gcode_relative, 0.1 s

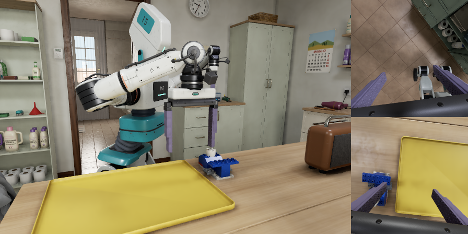R 425 -459 120, 1 0 -100, -78 -63 0, 123. L 368 301 218, 0 -1 -100, 15 -99 1, 128. Base. Camera 570 -1047 315, -31 93 -18, 95 31 1

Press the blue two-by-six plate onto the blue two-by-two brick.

T1 G91 G1 X-11.6 Y-8.9 Z0.0
